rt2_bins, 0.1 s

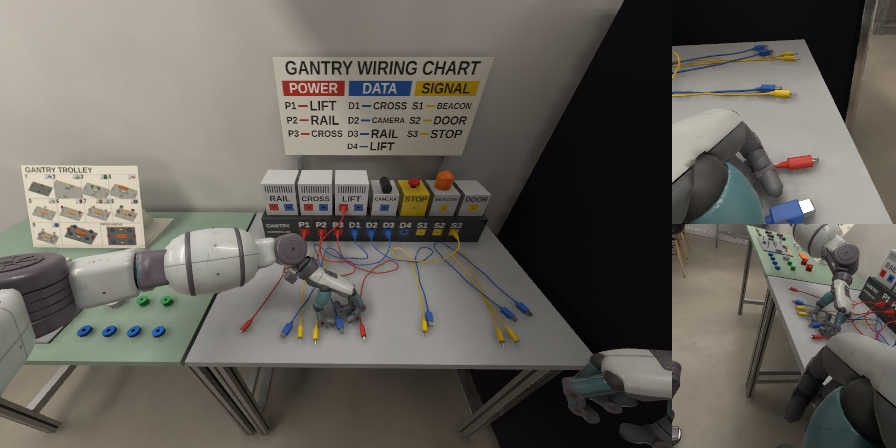R 304 -409 146, -23 13 -96, 50 87 0, 12, tips 24 36 133, 26 81 136, 8 54 93. L 551 -14 1, -46 -9 -88, -21 98 1, 14, tips 24 -34 133, 26 -83 135, 9 -54 93. Base. Head 0 37. Camera 203 0 606, 80 0 -60, 0 -100 0

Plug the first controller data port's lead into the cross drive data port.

0 128 128 128 128 128 128 230 128 128 128 128 128 128 128 128 128 128 128 128 128 128 128 225 128 128 128 128 128 128 128 128 128 128 128 128 128 128
